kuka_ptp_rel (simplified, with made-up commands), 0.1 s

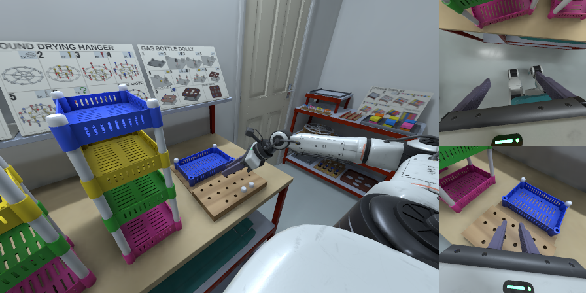R joints 99 109 -109 110 -81 38 -23, 441 -502 110, 68 19 -71, 27 -96 1, 34. L joints 101 36 -71 130 -67 103 -81, 281 117 232, 0 0 -100, 0 -100 0, 128. Torso joints 357. Base. Head -51 30. Camera 127 -70 531, 55 -67 -50, -77 -63 0

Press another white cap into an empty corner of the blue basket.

R: PTP_REL {A1 1.82, A2 3.53, A3 -1.11, A4 -0.37, A5 2.91, A6 3.02, A7 -6.65}
L: PTP_REL {A1 0.18, A2 -0.05, A3 0.13, A4 -0.13, A5 0.24, A6 0.11, A7 0.00}
SET_torso({t1 -1.5})
